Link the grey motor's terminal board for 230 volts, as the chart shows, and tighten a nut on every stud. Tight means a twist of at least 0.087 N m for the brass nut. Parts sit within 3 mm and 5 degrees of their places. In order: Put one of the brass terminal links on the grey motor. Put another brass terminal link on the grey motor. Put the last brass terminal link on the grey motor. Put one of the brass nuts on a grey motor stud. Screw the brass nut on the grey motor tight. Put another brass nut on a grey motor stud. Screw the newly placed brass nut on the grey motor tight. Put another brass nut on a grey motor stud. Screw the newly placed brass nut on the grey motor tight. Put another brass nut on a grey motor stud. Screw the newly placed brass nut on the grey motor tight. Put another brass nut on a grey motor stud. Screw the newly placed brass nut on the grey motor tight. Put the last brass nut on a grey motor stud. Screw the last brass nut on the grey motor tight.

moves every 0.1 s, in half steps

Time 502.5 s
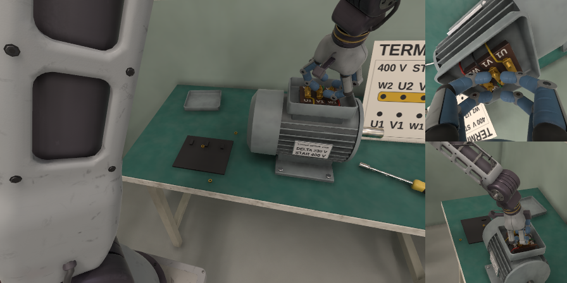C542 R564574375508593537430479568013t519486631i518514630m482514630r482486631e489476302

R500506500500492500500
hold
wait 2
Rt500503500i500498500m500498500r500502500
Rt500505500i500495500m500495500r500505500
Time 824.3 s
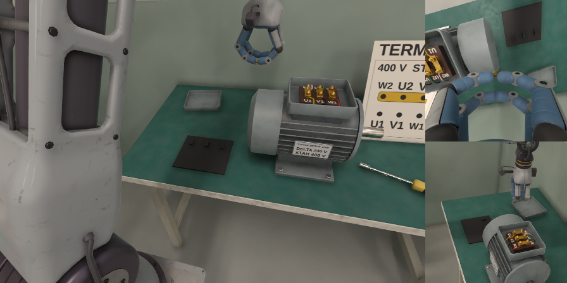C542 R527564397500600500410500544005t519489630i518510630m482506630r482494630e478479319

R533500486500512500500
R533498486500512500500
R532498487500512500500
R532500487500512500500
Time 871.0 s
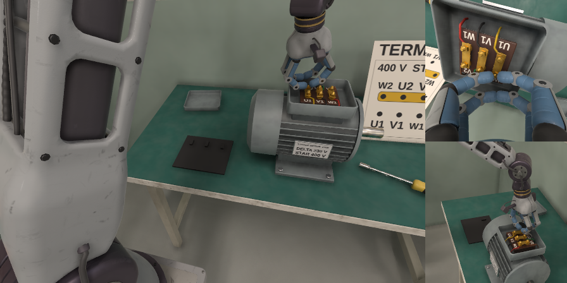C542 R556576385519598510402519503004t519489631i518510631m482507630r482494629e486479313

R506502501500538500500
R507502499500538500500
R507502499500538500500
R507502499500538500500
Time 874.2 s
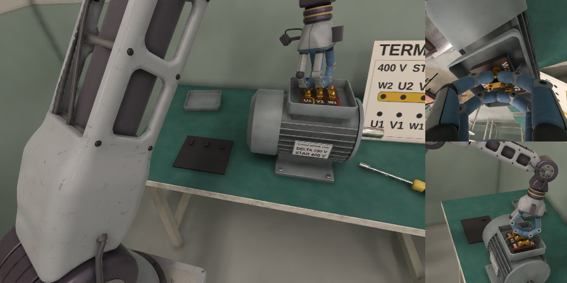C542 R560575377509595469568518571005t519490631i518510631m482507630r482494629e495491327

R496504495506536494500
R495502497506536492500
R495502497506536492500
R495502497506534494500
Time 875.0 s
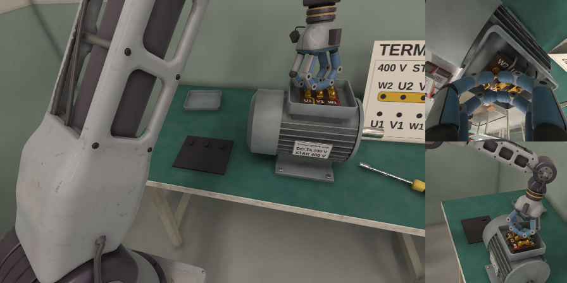C542 R558575376504596471591509541005t519490631i518511631m482507630r482494630e496490325

hold
Rt500502499i500497499m500498499r500502499
Rt500500501i500499500m500499500r500501500
Rt500499500i500501500m500501500r500499500
hold
Rt500498500i500502500m500501500r500499500
Rt500498500i500502500m500501500r500499500
Rt500496500i500504500m500503500r500497500
Rt500498500
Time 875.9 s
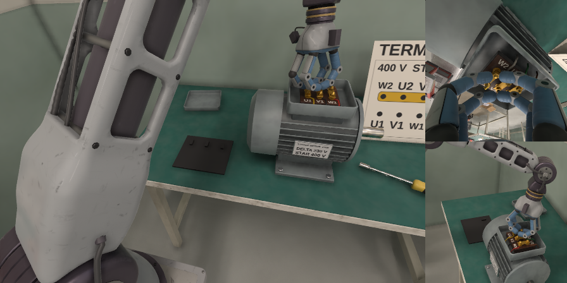C542 R558575376503596471591509541010t519487631i518513631m482509630r482492630e496490325

Ri500501500m500504500r500495500
Rr500496500
R502498501500496500500
R502494501500492500500m500502501r500498501
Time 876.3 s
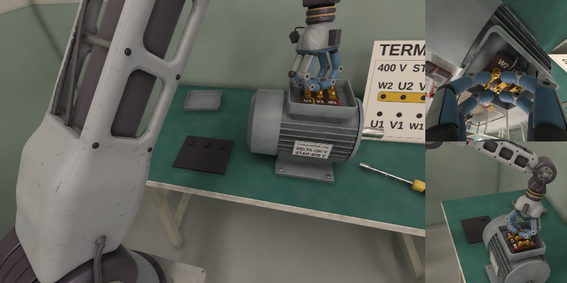C542 R558575376504596471590509542012t519486631i518514631m482513630r482488630e496490325

R503492504498476504500
R506496506493452510500
R509500509489430512500
R508500511491414509500
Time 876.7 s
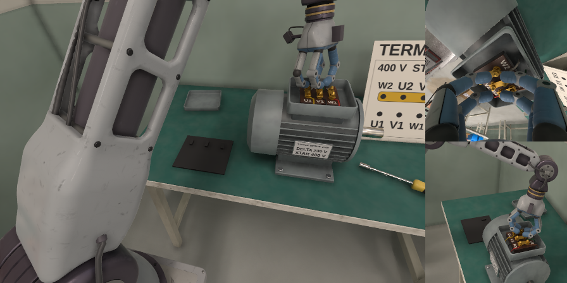C542 R560574377508595469571516568012t519486631i518514631m482514631r482487631e495491327

R507498513495406504500
R504500514499404502500
R502502513501404507500
R501502512501406519500
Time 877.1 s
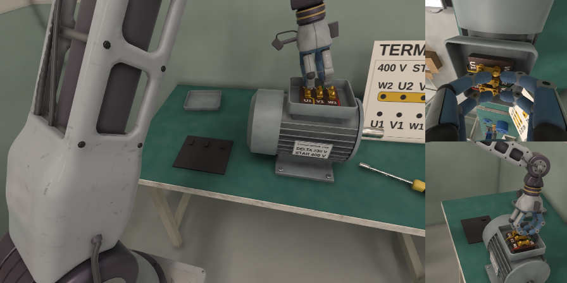C542 R561574380523595479509519598012t519486631i518514631m482514631r482487631e490486323

R500504513498408524500
R496502512494408520500
R492500511495406513500
R491500509497404505500
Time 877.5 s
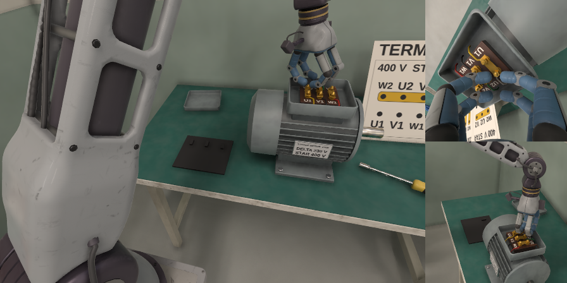C542 R560575383520598491442519579012t519486631i518514631m482514631r482487631e490484320

R489500508500402500500
R486500506500402500500
R485500503502404501500
R484500500501404503500
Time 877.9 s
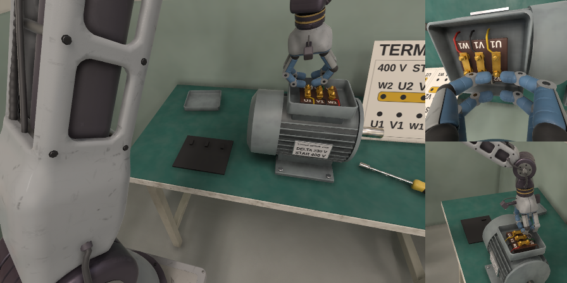C542 R557575385520598506404518521012t519486631i518514631m482514631r482487631e486480315

R488498498501410507500
R489500499498420517500
R492502498496440516500
R495508497497464510500
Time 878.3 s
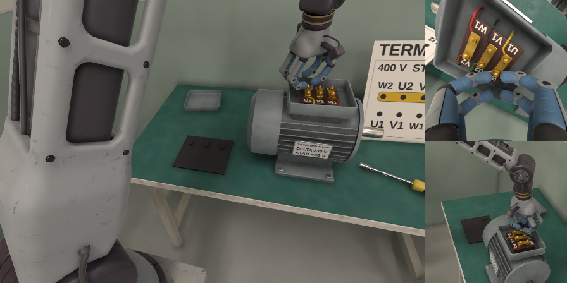C542 R555575385506599513407510465012t519486631i518514631m482514631r482487631e489480313

R496506498500484504500
R501506498499494502500
hold
R500500500
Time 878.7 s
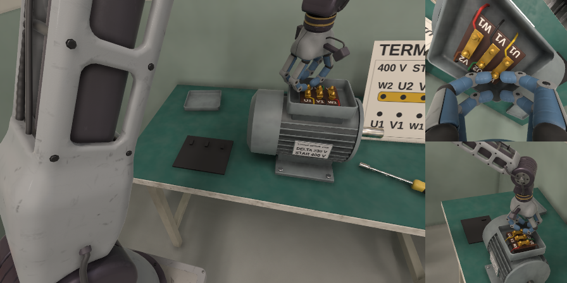C542 R554576384503599513410508458012t519486631i518514631m482514631r482487631e490481314

hold
Rt500504500i500496500m500496500r500504500
Rt500505500i500494500m500495500r500505500
Rt500505500m500495500r500505500
Rt500499500i500494500m500494500r500505500
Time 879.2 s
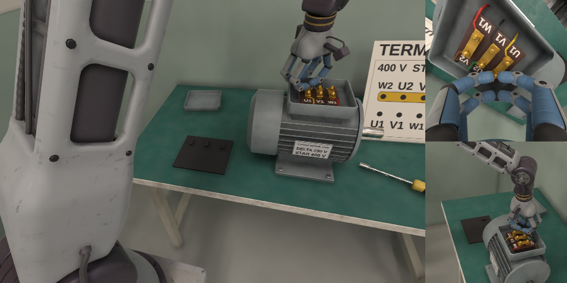C542 R554576384503599513410508458005t519489631i518510632m482509631r482491631e490481314

Ri500499499m500495499r500505499
Rt500502498i500496497m500498498r500502498
Rt500505498i500494496m500496497r500504497
R501500503t500504498
Rt500504498
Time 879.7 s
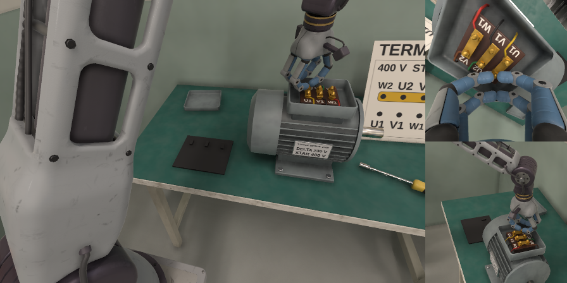C542 R554576384503599513410508458005t519489631i518510631m482506630r482494630e490481314

hold
hold
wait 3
R502502501501504498500
R503500504502514496500
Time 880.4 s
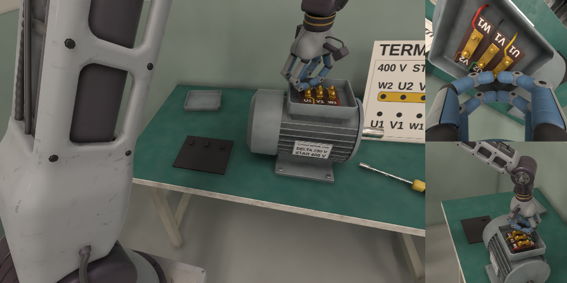C542 R554576384504599513409509460005t519489630i518510631m482506630r482494630e490481314

R503500504503524495500
R503502504503530490500
R505502503504534488500
R505502503503536490500
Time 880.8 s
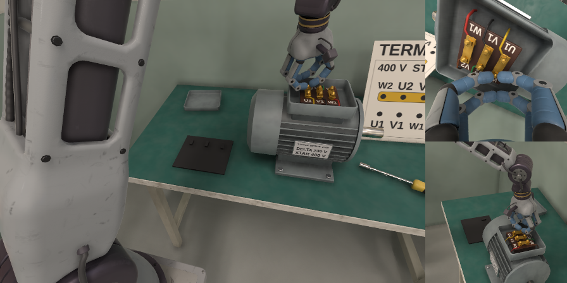C542 R555576385513598513403516483005t519489631i518510631m482506630r482494630e487479313

R505502503502538492500
R505502503500538496500
R506502501499538497500
R506502501498538499500
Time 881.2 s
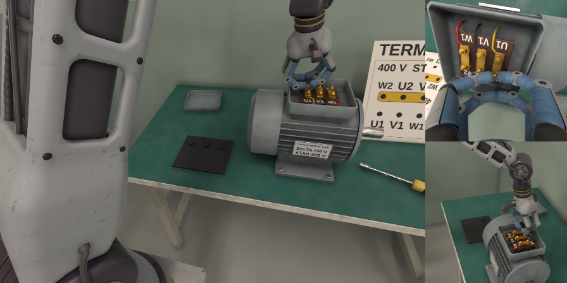C542 R557576385519598508402519510005t519489631i518510631m482506630r482494630e486479314

R507502499500538500500
R507502499500538500500
R508502498500538500500
R508502498500538500500
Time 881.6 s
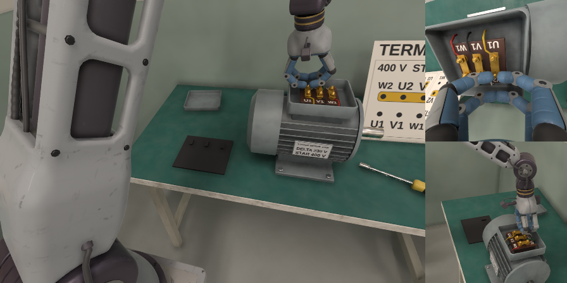C542 R558576385521598502409518538005t519489631i518510631m482506630r482494630e487481316

R506502497500538500500
R506502497500538500500
R506502497500538500500
R506502497500538500500
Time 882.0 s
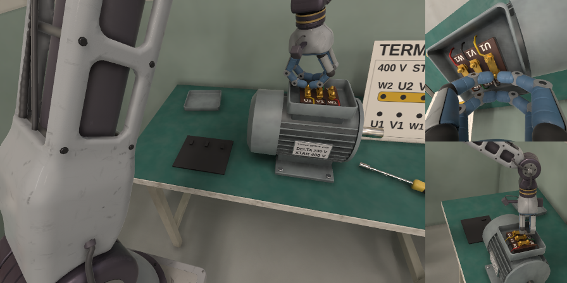C542 R559576384520598496424518562005t519489631i518510631m482506630r482494630e488482318

R506502497500538500500
R506502497498538499500
R506502494498538499500
R506502494501538498500
